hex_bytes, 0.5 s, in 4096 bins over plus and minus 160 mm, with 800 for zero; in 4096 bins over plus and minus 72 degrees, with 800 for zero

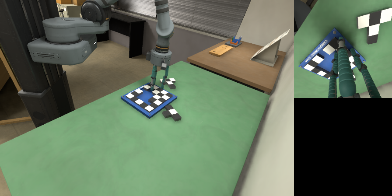R 95 448 722, 0 100 0, 66 0 75, 54. Base. Camera 478, 6 60 80, 100 -9 0

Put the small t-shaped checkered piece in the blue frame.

7BB7D86977FC80E849948800800800
